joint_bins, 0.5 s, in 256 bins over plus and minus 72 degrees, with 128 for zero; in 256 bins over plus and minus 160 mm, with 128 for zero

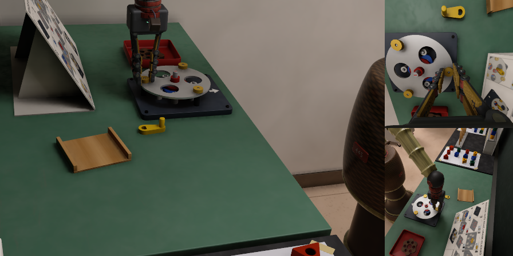R joints 24 40 24 64 0 52 66, 685 -296 76, 0 0 -100, 100 0 0, 23. Torso joints 255. Camera 1029 952 693, -31 -80 -51, -95 31 9

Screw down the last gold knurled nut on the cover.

128 128 128 128 128 128 129 78 128
